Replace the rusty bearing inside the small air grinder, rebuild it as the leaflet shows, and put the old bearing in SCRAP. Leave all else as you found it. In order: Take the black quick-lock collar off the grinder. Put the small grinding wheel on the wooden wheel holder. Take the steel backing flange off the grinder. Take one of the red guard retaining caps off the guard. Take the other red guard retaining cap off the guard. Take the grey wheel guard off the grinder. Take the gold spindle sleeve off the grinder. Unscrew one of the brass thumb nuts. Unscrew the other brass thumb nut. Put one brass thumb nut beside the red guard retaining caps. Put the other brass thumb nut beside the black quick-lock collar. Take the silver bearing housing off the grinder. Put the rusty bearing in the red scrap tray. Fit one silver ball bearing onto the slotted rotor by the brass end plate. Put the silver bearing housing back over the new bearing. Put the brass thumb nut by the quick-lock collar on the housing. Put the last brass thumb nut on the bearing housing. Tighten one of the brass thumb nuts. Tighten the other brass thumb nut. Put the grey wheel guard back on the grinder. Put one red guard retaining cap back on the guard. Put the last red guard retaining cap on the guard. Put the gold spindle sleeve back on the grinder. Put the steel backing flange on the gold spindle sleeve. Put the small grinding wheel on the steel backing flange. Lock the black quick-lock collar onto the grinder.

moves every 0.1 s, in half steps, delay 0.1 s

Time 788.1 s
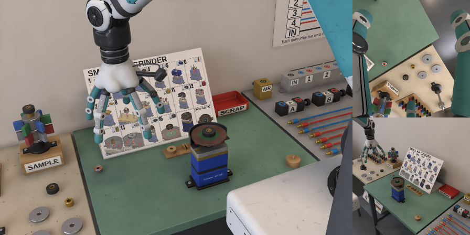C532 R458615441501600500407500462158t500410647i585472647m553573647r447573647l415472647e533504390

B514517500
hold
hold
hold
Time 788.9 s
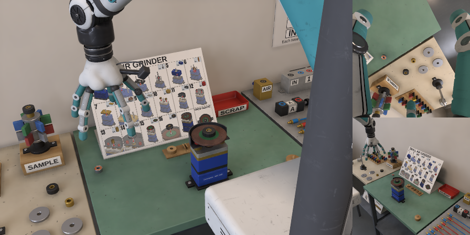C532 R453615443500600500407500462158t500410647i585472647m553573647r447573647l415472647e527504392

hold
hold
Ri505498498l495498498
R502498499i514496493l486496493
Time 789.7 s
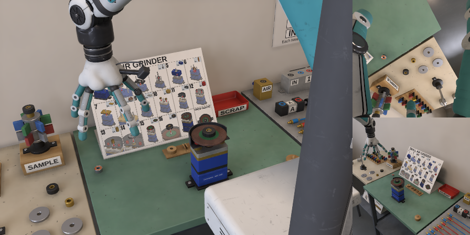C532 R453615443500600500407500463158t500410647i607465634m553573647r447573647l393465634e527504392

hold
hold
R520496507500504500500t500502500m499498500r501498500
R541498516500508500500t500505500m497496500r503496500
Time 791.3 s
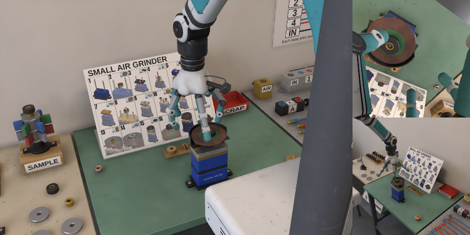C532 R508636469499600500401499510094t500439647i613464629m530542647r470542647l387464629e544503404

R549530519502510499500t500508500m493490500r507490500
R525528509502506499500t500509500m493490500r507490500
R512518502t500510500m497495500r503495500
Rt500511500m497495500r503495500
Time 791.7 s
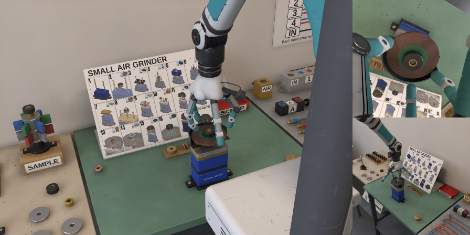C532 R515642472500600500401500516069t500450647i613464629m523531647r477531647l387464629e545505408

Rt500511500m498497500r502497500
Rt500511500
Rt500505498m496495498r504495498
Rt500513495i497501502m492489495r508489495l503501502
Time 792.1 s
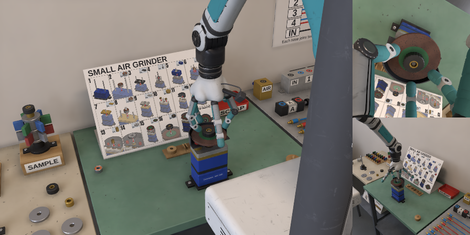C532 R515642472500600500401500516056t500462647i613464629m521528647r479528647l387464629e545505408

R504496499t500503500i500500499m499500500r501500500l500500499
Rt500506499i499500501m498497499r502497499l501500501
Rt500496502i502499498m504506502r496506502l498499498
hold
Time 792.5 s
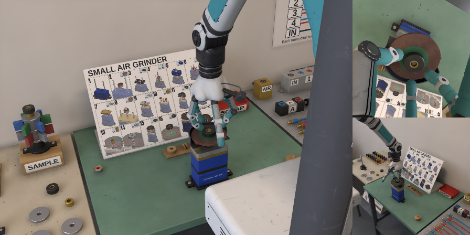C532 R515642472500600500401500516045t500468645i612464630m518524645r482524645l388464630e545505408

Rl499500499
Rt500499501
R501504497
R497516497498502501500
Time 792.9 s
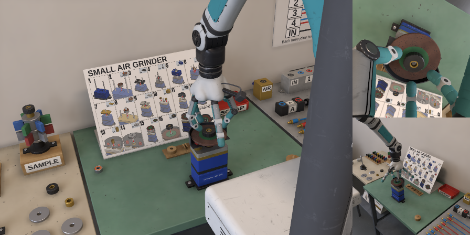C532 R515642472500600500401500516053t500465646i612463629m520528646r480528646l387463629e544505408

R496522495
R499522498
R501514497
R502506499
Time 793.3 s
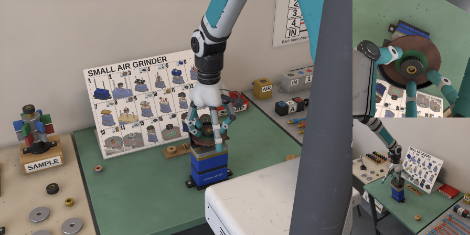C532 R514647471500600499401500517053t500465647i612463629m520528646r480528646l387463629e543507411

hold
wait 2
Rt500504500m499498500r501498500
Rt500507500m497495501r503495501
Rt500510500m495493500r505493500
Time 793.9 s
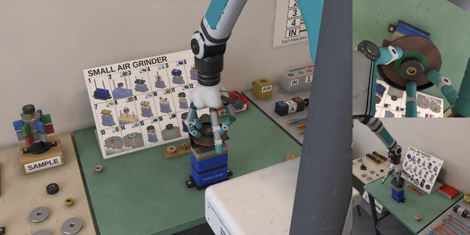C532 R514647471500600500401500517051t500467647i612463629m520527646r480527646l387463629e543507411

Rt500511500m493491500r507491500
Rt500505500m493491500r507491500
Rt500501500m497496500r503496500
Rt500508496i499500501m497496497r503496497l501500501
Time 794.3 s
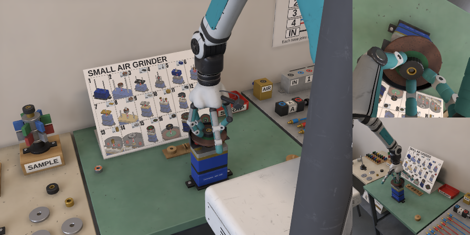C532 R514647471500600500401500517034t500475648i612463629m515520648r485520648l387463629e543507411

Rt500521489i497501503m491488491r509488491l505501504
Rt500530481i495502505m485481485r515481485l506502505
Rt500531479i494502505m484478483r516478483l506502505
Ri494502505l506502505
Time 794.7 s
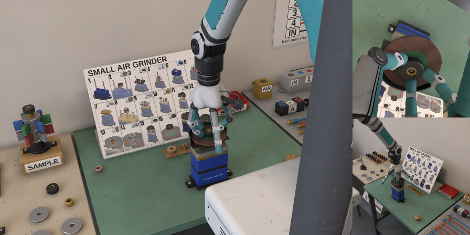C532 R514647471500600499401500517032t500478646i609464632m514520646r485520646l391465632e543507411

Ri494502505r516477483l506502505
R504494499i494502505l506502504
R504490499i494502504l506502504
R502486499i494502504l506502504
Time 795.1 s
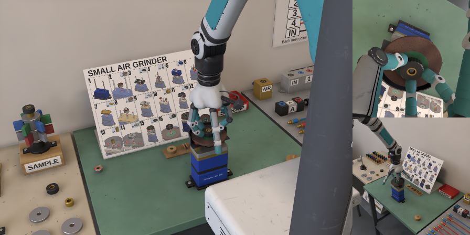C532 R514647471500600499401500517031t500478646i603467638m515520646r485520646l398467638e543507411

R502482499i494502504l507502504
R504480499i493502504m484478484l507502504
R504482499t500521486m488484489r513483488l507502504
R502486499t500518490m490486492r511485491l506502503
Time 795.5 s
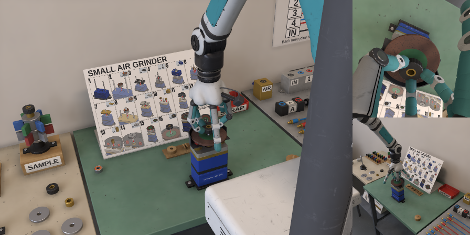C532 R514644471500600500401500517026t500481644i595469643m513518645r487518645l406469642e544506409

Ri497501502l505502503
Rt500519489i497501501r511484490
hold
hold
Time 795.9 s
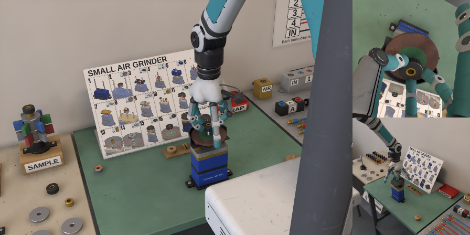C532 R514643471500600500401500517029t500479645i591470645m514519646r486519646l411471645e544505409

R522486496i499501500m489485490
R546478490
R573482484
R591500481t500521487r512481488
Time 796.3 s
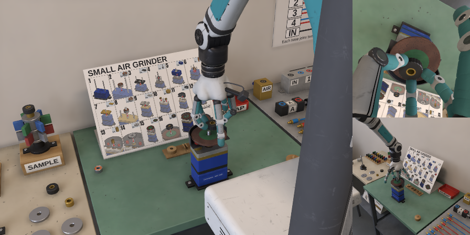C532 R522640470499600500401499517031t500479646i589471645m514519646r485521646l412471646e549503405

R595528479
R586554483t500524485m488483489r513479486l499500499
R568578486t500527482m486481487r515477484
R551590488t500530480m485479485r516475482
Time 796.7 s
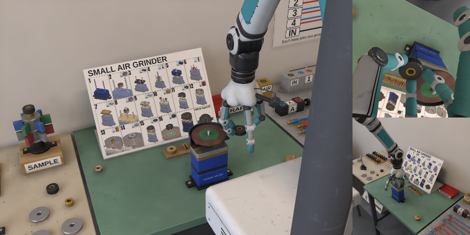C532 R538648466499600499401499517031t500478646i589471645m513519646r485521646l411471646e554504410

R535600490
R524602495
R516604496
R511600496
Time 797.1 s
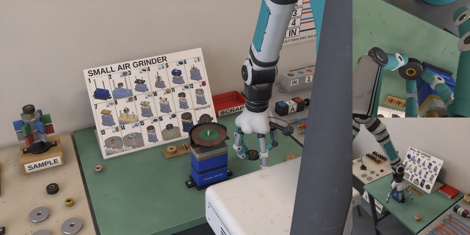C532 R545670465499600499401500517031t500478646i589471645m513520646r485521646l411471645e553516426

R507582495
R503562497
R501542497t500530479r516474481
R501526497
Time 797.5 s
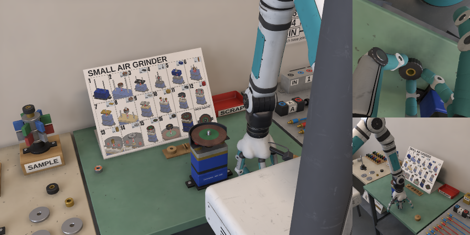C532 R546687465500600499401500517031t500478646i589471645m513520646r485521646l411471645e552527436

R502510499
R502502499
hold
hold
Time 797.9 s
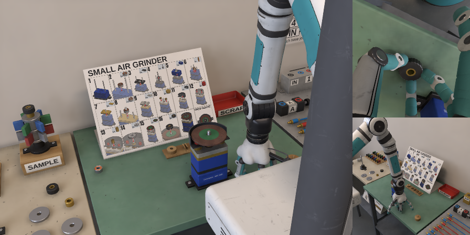C532 R546689465500600500401500517034t500477646i589471645m514521646r484522646l411471645e551528437

Rt500516491m492489493r508486492
Rt500501500m500499500r500499500
Rt500499500m500501500r500501500
hold
Rt500500499m500501500r499500500
Rt500499500i502499499m501501500r499500500l498499499
Rt500494500i503499499m503504500r497504500l497499499
Rt500489500i513496493m506508500r494508500l488496494
Rt500487500i516495491m507509500r493510500l487496492
Rt500488501i515495490m507509501r493509501l485495489
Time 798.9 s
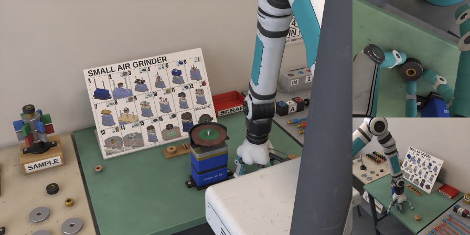C532 R546689465500600500401500517046t500470645i596469642m517525646r481526646l404469642e551528437

Rt500491501i512496491m506507501r495507501l489496492
Rt500496501i508497493m503503501r498503501l489496491
R501498497t500502500i506498494m499498500r501499500l494498495
R501492497t500516495i501499498m492488496r508489496l500500499
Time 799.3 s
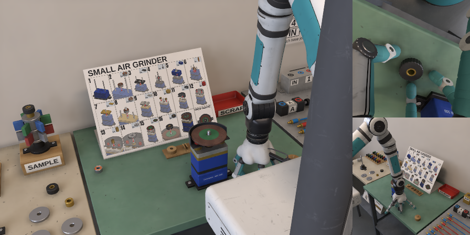C532 R546689465500600500401500517062t500461646i610464632m522531646r477532646l389464631e551528437

R502484499t500527488i497501503m485480490r515480491l504501503
R502478499t500529485i495501504m483477487r517477488l506502505
R502476499t500490505i503499497m505507504r496505504l498499498
R501476497i505498496l494498495
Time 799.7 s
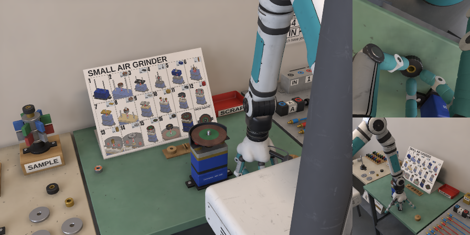C532 R546686465500600500401500517011t500489634i606466635m508511637r491512638l396466637e552525435

R501480497i507498494
hold
Rl496499496
Rl497499497
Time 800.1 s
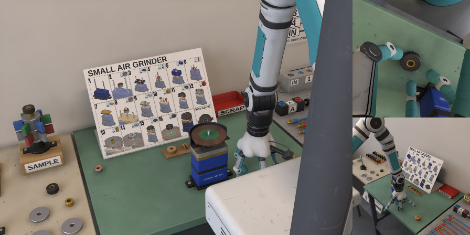C532 R546683464500600500401500517052t500466647i612464630m520528647r480527647l390464632e552523433

R502498499l497499497
Rt500510503i504499495m508511501r492511501l494498494
Rt500513501m511515503r489515503
Rt500515500i504498495m511515502r489515502l494498494
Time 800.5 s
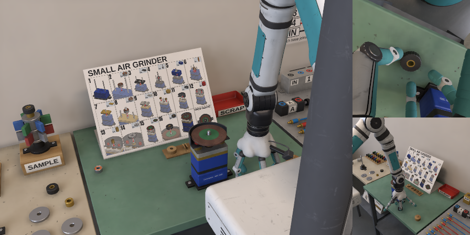C532 R546683464500600499401500517060t500473649i613463629m526536648r474535648l387463629e552523433

Rt500520495i505498494m511515501r489516501l495498494
Rt500520494m511516500r489516500l496499496
Rt500521492m511516499r489516499
Rt500516492m511516497r489516497l497499497
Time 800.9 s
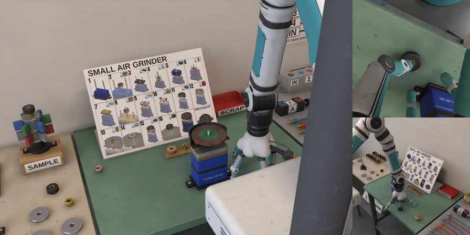C532 R546683465500600499401500517077t500499641i614463628m540556649r460556649l383462625e552523433

Rm512515496r489516496l499500499
Rm512515495r489515495
Rm511515494r489515494
Rm511515493r489515493
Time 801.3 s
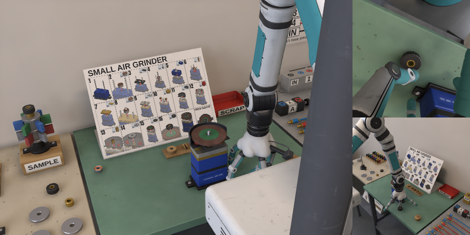C532 R546683465500600499401500517106t500506637i614463628m552572644r448572644l383462625e552523433

Rm510515491r489514491
Rm510514491r490513491
R504488505m508511492r492511492
R505468513m506508494
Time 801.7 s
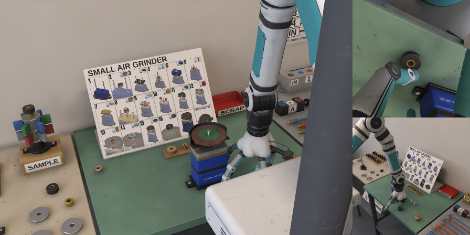C532 R546682465500600499401500517133t500506637i614463628m564588635r436588635l383462625e552523433

R508456520498498505500m505506495r496506496
R511460522495492515500m503504496r496505496
R510466524494486522500
R507470523493484525500
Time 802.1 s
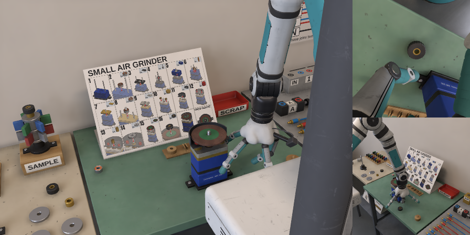C532 R547674470491600496401491511143t500506637i614463628m568594630r431595630l383462625e558519430

R507470523491480532500
R506474521490476540500
R504474520493474546500
R497474520494470554500
